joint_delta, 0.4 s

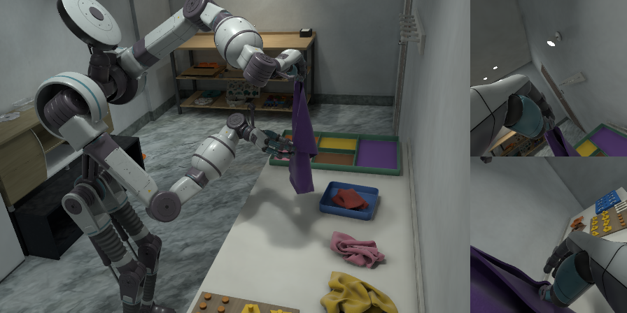R joints 49 3 -47 100 -50 -98 143, 783 4 311, 97 3 -26, 3 -100 0, 27, tips 22 34 154, 30 81 154, 6 82 155. L joints 139 -2 -128 74 71 -115 120, 813 46 569, 26 61 -75, -28 -70 -66, 0, tips 24 -57 151, 30 -67 153, 6 -64 155. Torso joints 531. Base. Camera 917 -1452 1024, -21 87 -45, 98 20 -7

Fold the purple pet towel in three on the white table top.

R501508499502507500503501t500500500i500501500m500501500 L498499499499500500500500t501476489i500513494m501512494
